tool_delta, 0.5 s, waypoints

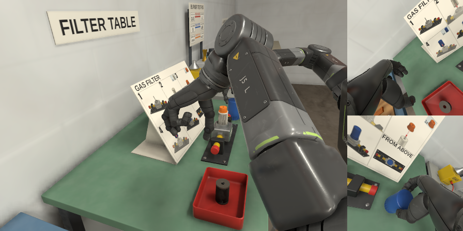R 259 372 925, 0 100 0, -81 1 59, 46, tips 15 16 124, 24 77 125, 6 78 125, -10 41 58, -21 40 53. L 26 241 431, 0 100 0, 89 0 -46, 60, tips 15 -10 124, 24 -84 125, 7 -84 125, -10 -40 66, -21 -39 60. Base. Camera 459, -2 42 91, 100 5 0

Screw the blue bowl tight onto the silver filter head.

R500498446500500500485t504542486i497478495m499479493r500501499l500501498 L500500500500500500500t500500500i500500500m500500500r500500499l500500500 B500500500
